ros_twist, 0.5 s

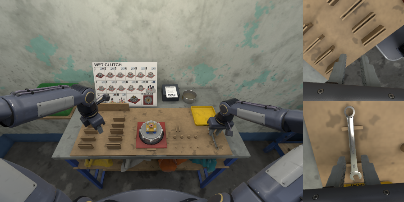R 450 -359 47, 1 0 -100, 1 100 0, 26. L 413 245 164, 0 0 -100, -71 -70 0, 24. Base. Camera 53 -2 722, 70 -1 -72, -1 -100 0

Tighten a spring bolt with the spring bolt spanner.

right_twist: {linear: {x: 0.003, y: -0.001, z: -0.035}, angular: {x: 0.00, y: 0.01, z: -0.03}}
right_gripper: {position: 0.026}
left_twist: {linear: {x: 0.000, y: 0.000, z: 0.000}, angular: {x: 0.00, y: 0.00, z: 0.00}}
left_gripper: {position: 0.024}
cmd_vel: {linear: {x: 0.000, y: 0.000}, angular: {z: 0.000}}
